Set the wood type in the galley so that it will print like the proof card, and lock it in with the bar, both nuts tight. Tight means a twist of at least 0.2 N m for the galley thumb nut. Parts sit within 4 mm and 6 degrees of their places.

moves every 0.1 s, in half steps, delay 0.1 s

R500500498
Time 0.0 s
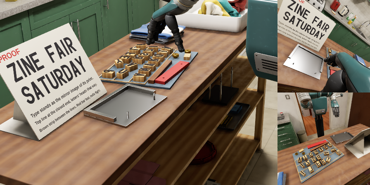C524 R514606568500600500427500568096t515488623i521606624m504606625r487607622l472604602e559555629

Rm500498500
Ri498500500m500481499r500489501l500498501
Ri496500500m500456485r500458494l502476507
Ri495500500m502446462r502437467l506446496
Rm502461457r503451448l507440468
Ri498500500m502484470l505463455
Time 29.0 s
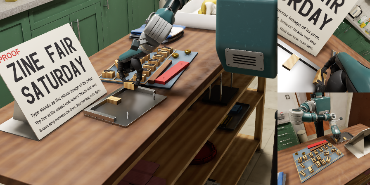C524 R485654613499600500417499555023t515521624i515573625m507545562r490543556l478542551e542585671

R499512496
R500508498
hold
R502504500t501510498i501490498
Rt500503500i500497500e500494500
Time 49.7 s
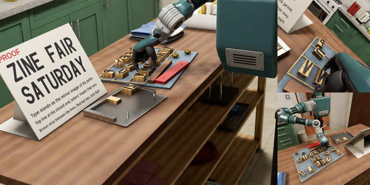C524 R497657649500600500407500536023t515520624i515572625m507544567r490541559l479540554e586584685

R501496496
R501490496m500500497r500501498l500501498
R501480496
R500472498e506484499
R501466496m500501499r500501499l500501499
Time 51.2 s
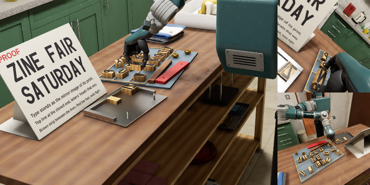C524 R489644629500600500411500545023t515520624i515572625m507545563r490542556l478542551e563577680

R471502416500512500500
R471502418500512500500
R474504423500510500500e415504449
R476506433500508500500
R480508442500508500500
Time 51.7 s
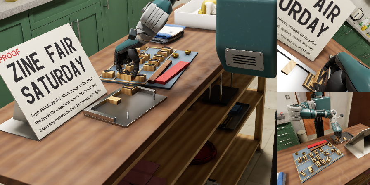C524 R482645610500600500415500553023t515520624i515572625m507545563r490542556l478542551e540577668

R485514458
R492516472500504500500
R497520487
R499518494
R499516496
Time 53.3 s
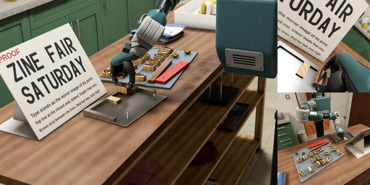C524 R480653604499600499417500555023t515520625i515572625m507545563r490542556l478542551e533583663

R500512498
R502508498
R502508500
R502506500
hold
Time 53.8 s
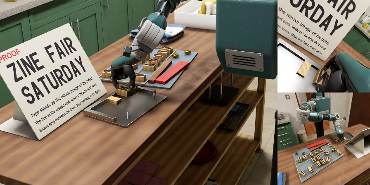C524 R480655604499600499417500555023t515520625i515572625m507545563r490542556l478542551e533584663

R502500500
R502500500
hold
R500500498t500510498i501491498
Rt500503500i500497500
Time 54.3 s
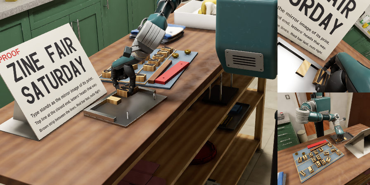C524 R480656605499600499417500555024t515519625i515573625m507545563r490542556l478542551e534584664

Rt500499500i500501500
Rt500499500i500501500
Rt500498500i500502500
Rt500498500i500502500
Rt500496500i500504500
Ri500504500
Rt500498500i500502500
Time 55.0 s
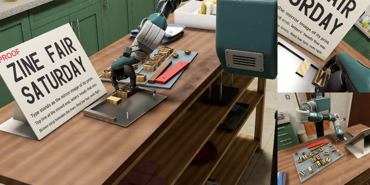C524 R480656605499600499417500555031t515515625i515578625m507545563r490542556l478542551e534584664

Rm500499503r500499502l500499502
Rt500501500m500499506r500499504l500499503
Rm500500506r500497505l501498506
Rm500500506r500499506l501499503
Rm500500505
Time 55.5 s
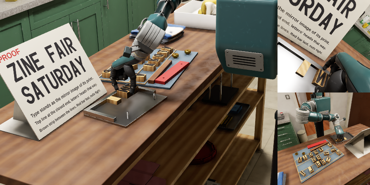C524 R480656605499600499417500555031t515515625i515578625m507544570r490540562l479540556e534584664

Rm500499504r500501503l500500502
Rr500500502
R500496498r500500502
R500490498500500498500m500500501l500500502
R500482498
R500476498
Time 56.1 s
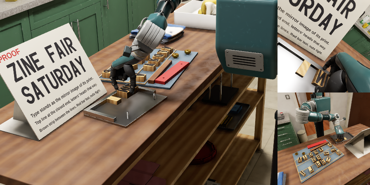C524 R480655605500600499417500555030t515515625i515578625m507543574r490540566l478540558e534583664

R500472498l501499501
R500470498
R502472502
R501478513
R500482527502498500500e524482520
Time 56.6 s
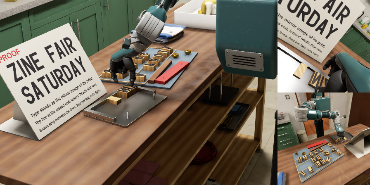C524 R480648605500600499417500555030t515515625i515578625m507543574r490540566l479539560e536580665

R501484543502496500500
R499488559500494500500
R500494576500494500500
R499496588500492500500
R498498594500492500500e581494542
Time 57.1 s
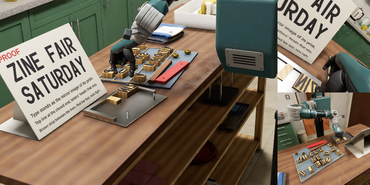C524 R479645620500600500415500552030t515515625i515578625m507543574r490540566l479539560e549578675

R500498596500492500500
R500500596500492500500
R499500598500492500500
R497500598500492500500e565500520
R497498598502492500500
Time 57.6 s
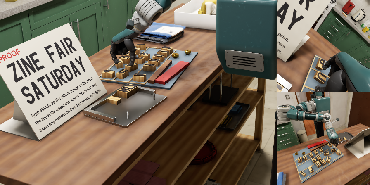C524 R479645645501600499411501545030t515515625i515578625m507543574r490540566l479539560e568578682

R495496597502492502500
R497498598500492502500
R496498595500492500500e538498506
R496502585502492500500
R495506571502494500500
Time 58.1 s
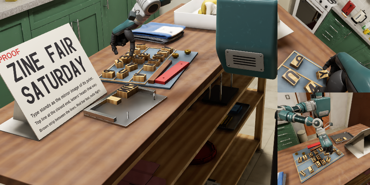C524 R478645670500600500408501539030t515515625i515578625m507543574r490540566l479539560e578578684

R497512553500496500500
R497516534
R498520518
R499522504
R500522498
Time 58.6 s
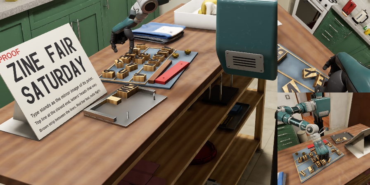C524 R476649681500600499407501536030t515515625i515578625m507543574r490540566l479539560e578580684

R501520496
R501514496
hold
hold
hold
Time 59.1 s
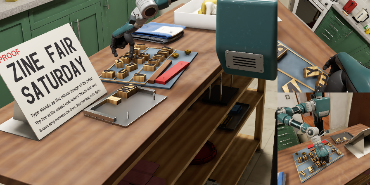C524 R476653681500600500407500536030t515515625i515578625m507543574r490540566l479539560e578581684

R501502496502498500500
R500508498
R500512498
R500512500
R500510498
R500508498
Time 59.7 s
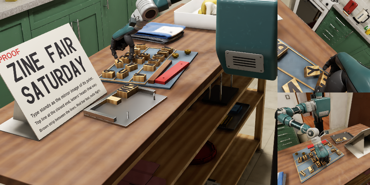C524 R476655681500600500407500536030t515515625i515578625m507543574r490540566l479539560e577582684

R500506498
R502504502
R503502505
R505500505
R507498504
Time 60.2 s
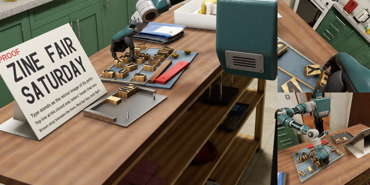C524 R476657682500600500407500536030t515515625i515578625m507543574r490540566l479539560e578583685

R507498504
R505498503
R502498502
hold
R500498498
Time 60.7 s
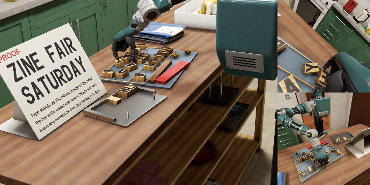C524 R477657683500600500407500536030t515515625i515578625m507543574r490540566l479539560e579583685

hold
Rt500505500i500495500
hold
Rt500505500i500495500
Rt500505500i500494500
Rt501504499i501496499
Rt500508498i501492498m500500498r500500498l500500498
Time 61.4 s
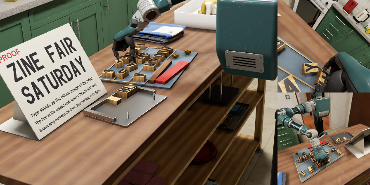C524 R477657683500600500407500536024t515520625i515573626m507543574r490540566l479539560e579583685

Rt501512497i502488497m500500497r500500497l500500497
Ri501489498m500500497l501500497
Ri501489498m500500497r500500497l501500497
R500498498m500500497r500500497
R502494498m500500497l500500498
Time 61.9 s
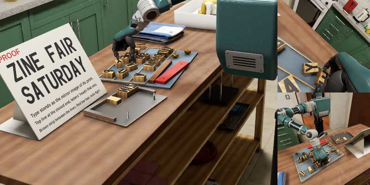C524 R477657683500600500407500536022t515521624i515573625m507543570r491540561l480539555e579583685

R502488498m500500497r499500497l500500498
R500480498
R500472498m500500497r500501497l500501498
R500464498
R501462496
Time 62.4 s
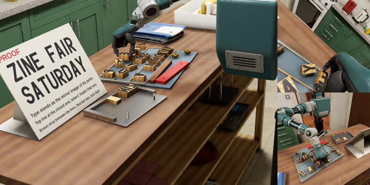C524 R478652684500600500407500536022t515521624i515573625m507543565r490541558l479540552e580581685

R499468487m500501498r499501499l500501499
R499474475
R499478459498502500500e492486498
R496480444500504500500m500501499r500501499l500501499
R495484427500506500500
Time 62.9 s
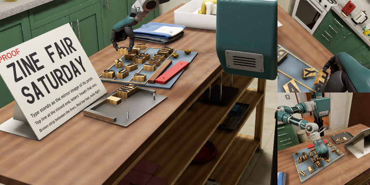C524 R477645677500600500407500537023t515521624i515573625m507545563r490542557l478541551e579578684

R496490415500506500500
R496496405500508500500
R495500399500508500500e453492490
R494500394500508500500
R496500395500508500500
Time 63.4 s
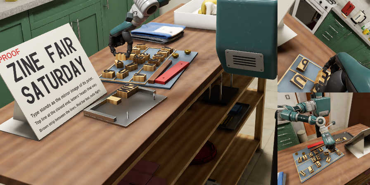C524 R476644654500600500410500543023t515521624i515573625m507545563r490542556l478542551e569577682

R500502396500508498500
R501504400500506500500e436496476
R500504398500506500500
R500502396500508500500
R497498391500508498500
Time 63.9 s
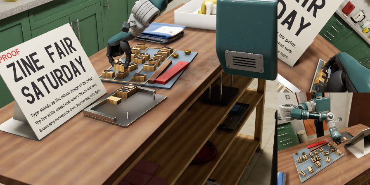C524 R476645628500600500413500549023t515521624i515573625m507545563r490542556l478542551e552577676

R497498391500508498500e415496449
R498500395500508500500
R502502406500506500500
R503508421500506500500
R499510436e452508457
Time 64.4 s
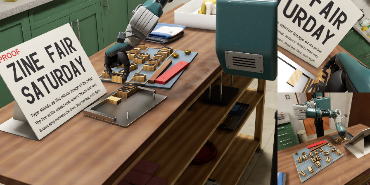C524 R475645604500600500416500554023t515521624i515573625m507545563r490542556l478542551e533577663

R500514453500504500500
R501514467
R502516482
R500518492
R500516498
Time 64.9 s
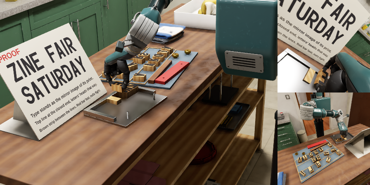C524 R475650597500600500417500556023t515521624i515573625m507545563r490542556l478542551e527580657

R500512498
hold
hold
hold
R502502498502500500500
R502506498504502501500
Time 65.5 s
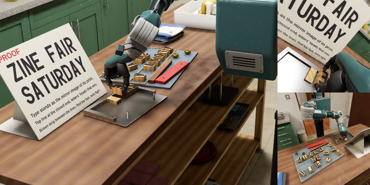C524 R475651597500600500417500556023t515521624i515573625m507545563r490542556l478542551e527581657

R501512496504502501500
R499514496
R501514496502500500500
R502512498
R500510498
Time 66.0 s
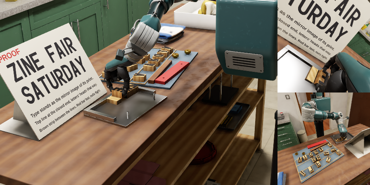C524 R475654597500600502418498556023t515521624i515573625m507545563r490542556l478542551e526583656

R500508500
R500504500
R502502502
hold
R502500500e502492502
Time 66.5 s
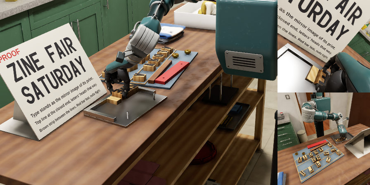C524 R475656598499600502417498556023t515521624i515573625m507545563r490542556l478542551e526584656

hold
Rt500508499i501491499r500501500
Rt500503500i500497500r500501500
Rt500499500i500501500r500499500
Rt500499500i500501500r500499500
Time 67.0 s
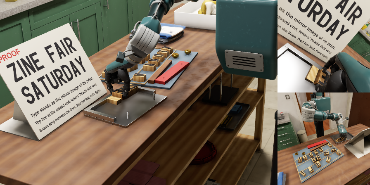C524 R475656598499600502417498556026t515519624i515574625m507545563r490542556l478542551e526583656

Rt500499500i500502500
Rt500498500i500502500
Ri500502500
Rt500498500m500500501
Ri500501500m500499505r500498503l500499501
Ri500501500m500499506r500499506l501498505
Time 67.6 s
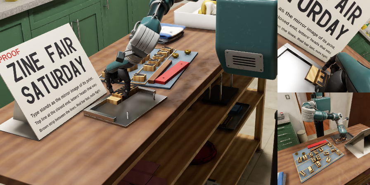C524 R475656598499600502418498556029t515516624i515576625m507545564r490541557l478541551e526583656

Ri500501500m500500506r500499505l500499504
Rm500500506l501499506
Rm500499505r500500502
Rr500500502l501499503
Rr500500502l500500502
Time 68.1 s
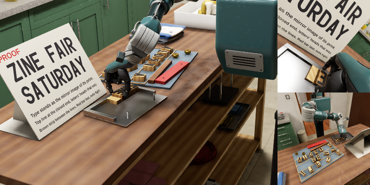C524 R475656598499600502417498556029t515516624i515577625m507543574r490540564l479539559e526583656

Rr500500502
R502496498498500500500r500500502
R502490500496500499500r500500502
R502482500496500499500
R500476498m500500501
R499474496
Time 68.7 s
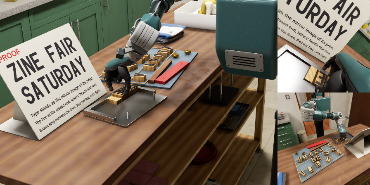C524 R476653599500600500417500556029t515516624i515577625m507543574r490540566l479539560e528581658

R499472496
R500476500500498500500
R500480508500494500500
R502486519500488500500
R504488529500482500500
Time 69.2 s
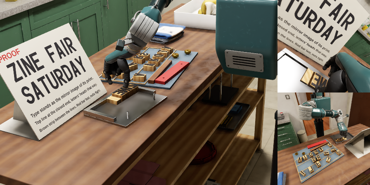C524 R475647600500600500415500553029t515516624i515577625m507543574r490540566l479539560e530578660

R506490540500476500500t500501500i500499500
R507490551500472500500e565486551
R508490559500466500500t500503500i500497500m500500499
R509494563500462500500t500501500i500499500m499500500
R506496567500462500500t500503500i500497500
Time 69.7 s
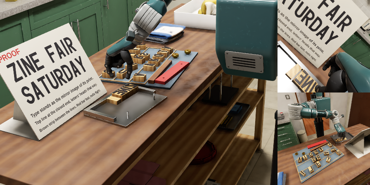C524 R477645614500600500404500529026t515518624i515575625m506543574r490540566l479539560e547576673

R506500569500462500500t500501500i501500500e585498543
R506500569500462502500i500499500
R506498569500460502500
R507498569500460500500t500503500i500497500
R506494569500460500500t500501500i500499500
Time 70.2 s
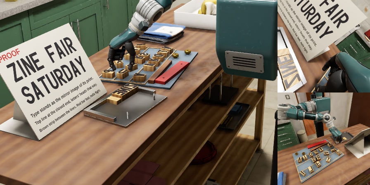C524 R478645632500600500400500496024t515520624i515574625m506543574r490540566l479539560e566576681

R508494567500462500500t500502500i500497500
R508494565500462500500t499500500i499500500
R508496565500460500500i500499500
R504498566502460500500
R504502568502460500500t500501500i500499500e515522505
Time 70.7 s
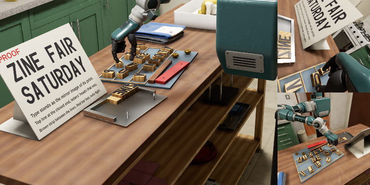C524 R479644649500600500407500463022t515521624i515573625m506543574r490540566l479539560e577577684

R506502569500460500500
R507502569500460500500t501503500i500497500
R507504569500460500500t501507499i500493499m501500498r500500498l500500499
R507502569500460500500t500501500i499499500m500501500r499500500l500499500
R508502567500458500500t500498500r500500501
